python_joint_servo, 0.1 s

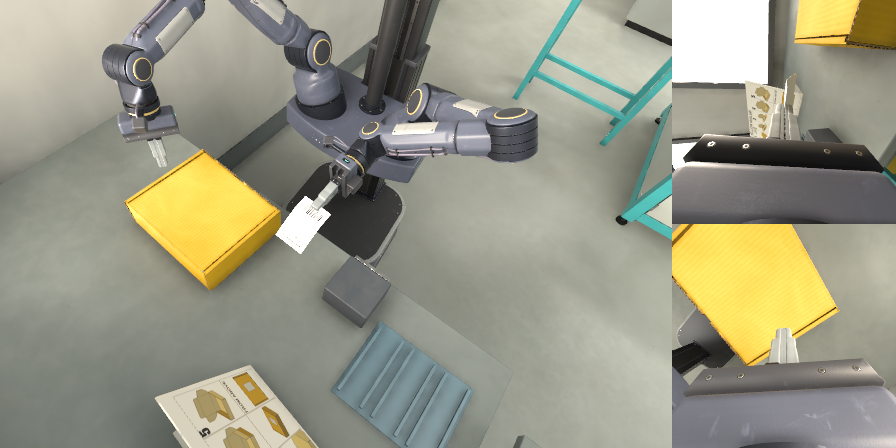R joints 11 36 14 65 -18 71 -48, 599 -256 182, 15 19 -97, 78 -62 0, 0. L joints 31 44 57 139 20 -74 -150, 496 105 175, 97 -13 -22, -22 3 -98, 0. Torso joints 435. Base. Camera 960 334 927, -50 -19 -84, -51 86 11
right.servo_j([0.189, 0.636, 0.250, 1.135, -0.319, 1.247, -0.840])
right.gripper.move(0.000)
left.servo_j([0.536, 0.775, 0.992, 2.426, 0.355, -1.296, -2.615])
left.gripper.move(0.000)
torso.move(0.435)
base.move(0.000, 0.000, 0.000)

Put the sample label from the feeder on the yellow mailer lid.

right.servo_j([0.188, 0.640, 0.250, 1.133, -0.320, 1.245, -0.839])
left.servo_j([0.325, 0.916, 0.952, 2.309, 0.398, -1.417, -2.662])
base.move(0.000, 0.000, -0.001)
